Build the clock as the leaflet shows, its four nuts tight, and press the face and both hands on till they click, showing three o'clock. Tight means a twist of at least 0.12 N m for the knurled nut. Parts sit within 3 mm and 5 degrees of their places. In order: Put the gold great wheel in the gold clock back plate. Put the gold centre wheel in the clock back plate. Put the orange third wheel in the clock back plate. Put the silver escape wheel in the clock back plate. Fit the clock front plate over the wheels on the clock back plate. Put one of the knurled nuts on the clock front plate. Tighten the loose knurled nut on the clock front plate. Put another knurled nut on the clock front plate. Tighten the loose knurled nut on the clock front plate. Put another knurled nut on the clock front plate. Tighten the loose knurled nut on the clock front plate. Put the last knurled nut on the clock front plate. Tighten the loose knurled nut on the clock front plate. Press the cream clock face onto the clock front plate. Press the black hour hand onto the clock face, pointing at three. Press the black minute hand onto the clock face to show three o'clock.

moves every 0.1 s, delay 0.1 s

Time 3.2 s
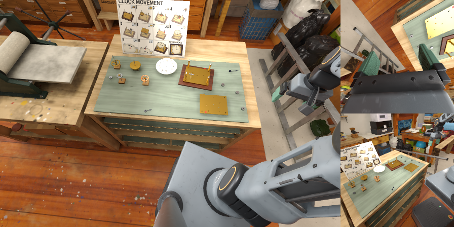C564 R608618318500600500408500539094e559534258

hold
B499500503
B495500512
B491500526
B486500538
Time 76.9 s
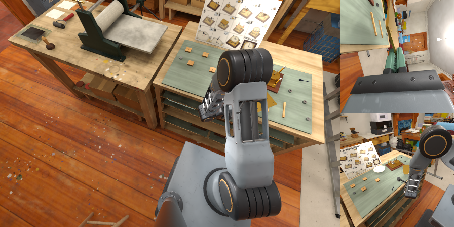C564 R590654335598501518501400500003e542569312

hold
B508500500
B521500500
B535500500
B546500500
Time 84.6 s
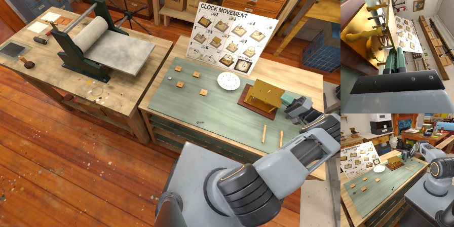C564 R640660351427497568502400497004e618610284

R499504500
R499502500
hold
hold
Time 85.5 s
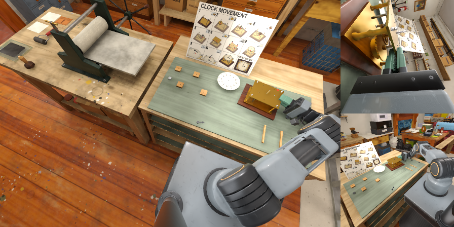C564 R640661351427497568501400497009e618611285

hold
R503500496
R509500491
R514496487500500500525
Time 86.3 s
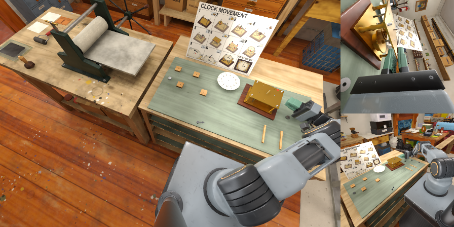C564 R647658343425510565490401504018e620604280

R496520487483483457500
R497526487485477455500
R501523485488473456500
R507517484491469457500
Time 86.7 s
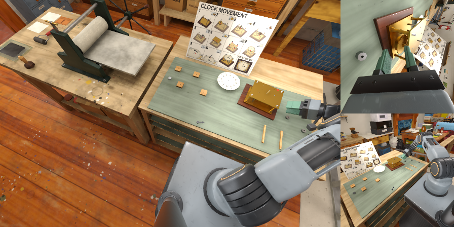C564 R646666337436568536431429513034e613586284

R513511485492466459500
R517506490494465463500
R518503495496465467500
R515504499497470474500
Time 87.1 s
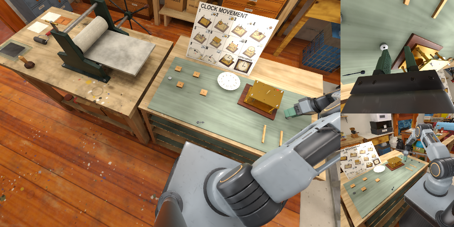C564 R652671331477597505406479474034e605574287

R510510502497479483500
R505511503498488491500
R501506502500495496500
R500501500
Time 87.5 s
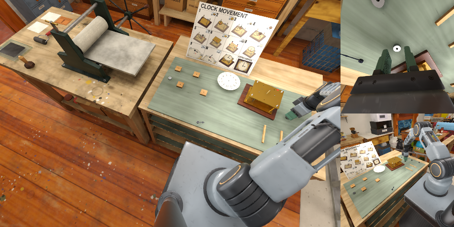C564 R656674331499600499414498449034e603574289

hold
hold
R499507500
R499513499
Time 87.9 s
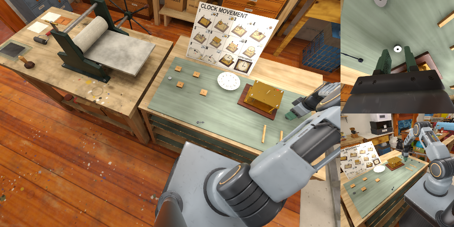C564 R656674332499600499414499449034e603574290

R500515499
R500512499500500499500
R499507500
R500502500
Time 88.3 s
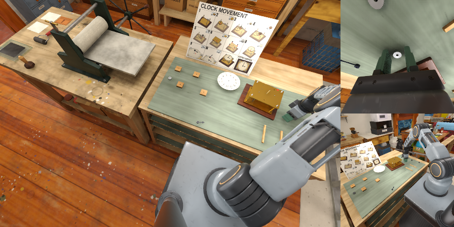C564 R656680331500600499414499449034e604577291

hold
R500500500500500500466
hold
hold
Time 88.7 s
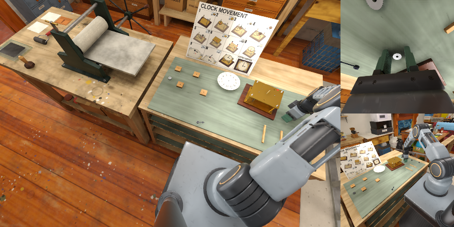C564 R656680331500600499414500449034e604577291

hold
hold
hold
R500499500
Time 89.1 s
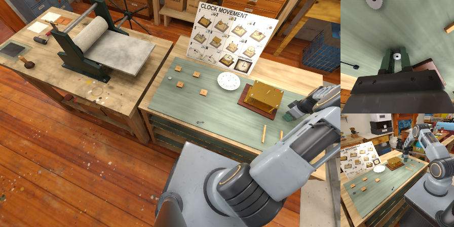C564 R656680331500600499414500449018e604577291

R500493500
R500486500
R500484500
R500487500
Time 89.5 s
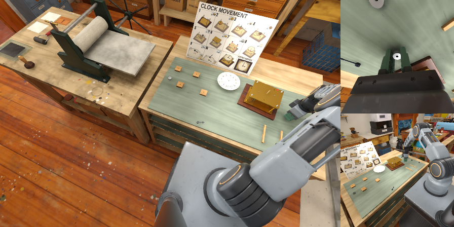C564 R656676331500600499414500449018e603574290

R500492500
hold
hold
hold
R498492501501494500500
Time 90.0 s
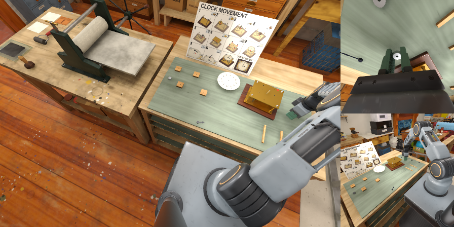C564 R656674331500600499414499449018e603573289

R494484503501486500500
R488479506500475500500
R482478508499464500500
R478477508500456501500
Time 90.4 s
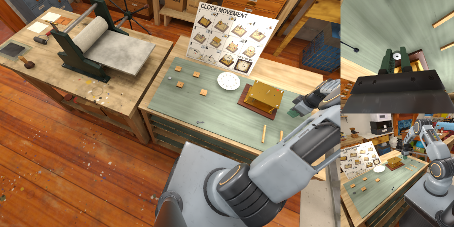C564 R652667333500600500433500426018e598566289

R476478508500452501500
R476479508500451500500
R475481507500451500500
R476485505500454500500
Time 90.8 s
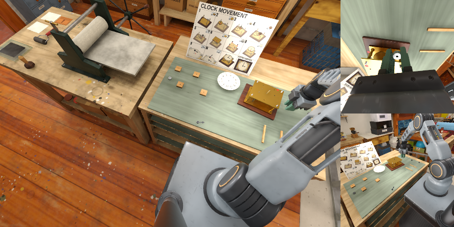C564 R642657337501600500499500400018e590558287

R479489504500458501500
R484496503500468501500
R489503502500479500500
R495504500500489500500
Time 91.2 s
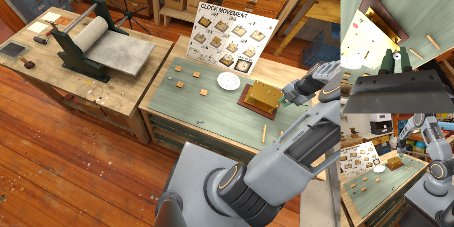C564 R633654338500600500553500415018e586555287

hold
R500500500
hold
hold
hold
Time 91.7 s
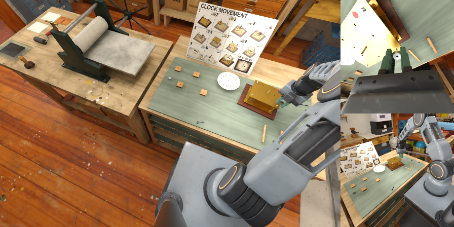C564 R632654338500600500558500418018e586555287

R499507500
R498514500
R499514500
R500510499500504500500
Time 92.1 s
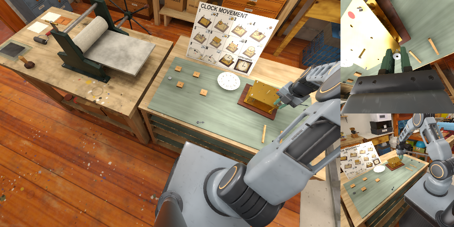C564 R632659338500600500558500418018e587557288

R500505499500525499500
R500502500500547499500
R500501500500556500500
R500501500500558500500
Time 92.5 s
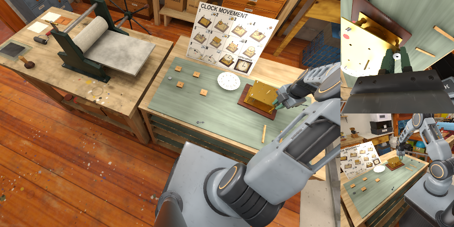C564 R632660338500600500502500400018e587557289

R500501500500559500500
R500501499500559500500
R500501499500559500500
R500501499500559500500
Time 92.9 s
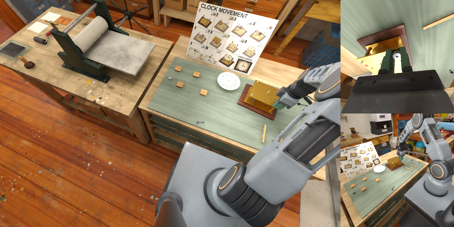C564 R632660338500600500423500436018e587557289

R500501499500558500500
R500501499500558500500
R500501499500559500500
R499501499500559500500
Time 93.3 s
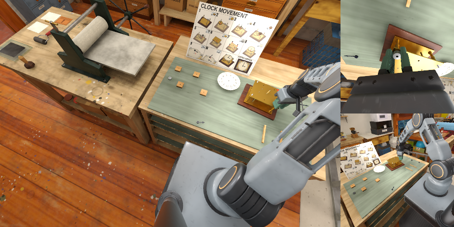C564 R632660338500600500402500520018e587557289

R499501499500559500500
R499501499500559500500
R499501499500559500500
R499501499500558500500
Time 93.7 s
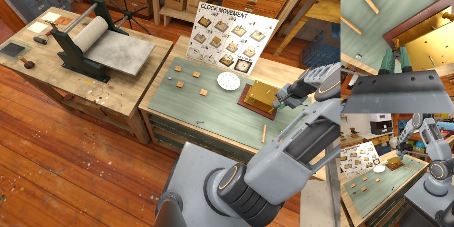C564 R632660338500600500445500584018e587557289

R499501499500558500500
R499501499500559500500
R499501499500559500500
R499501500500559500500
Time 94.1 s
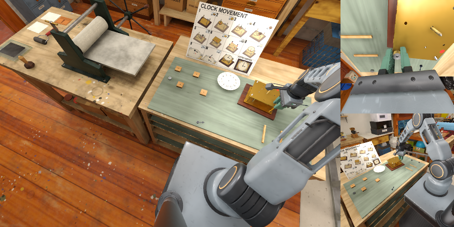C564 R632660338500600500542500591018e587557289

R499501500500559500500
R499501500500559500500
R499501500500558500500
R499501500500558500500
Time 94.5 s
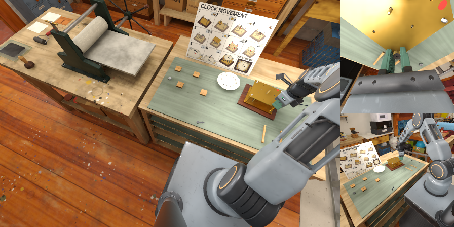C564 R632660338500600500594500535018e587557289

R499501500500559500500
R500501500500555499500
R500501500500534499500
hold
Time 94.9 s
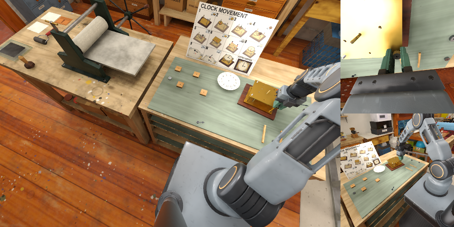C564 R632660338500600500589500455018e587557289

hold
R500501500500500500500
hold
R500501500500499500515
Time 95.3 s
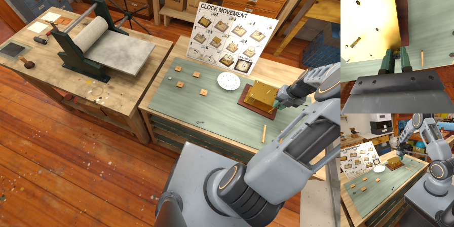C564 R632660338500600500587500451018e587557289

R500501500500496500508
R500500500500490500500
R500500500500471500500
R500499500500451500500
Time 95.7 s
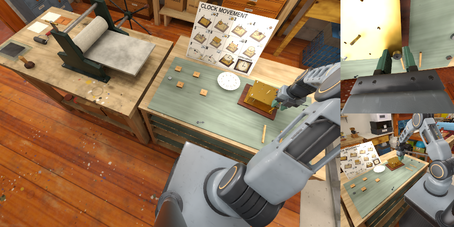C564 R632660338500600500596500471026e587557289

R500500500500443500500
R500500500500442500500
R500500500500441500500
R500499500500441500500
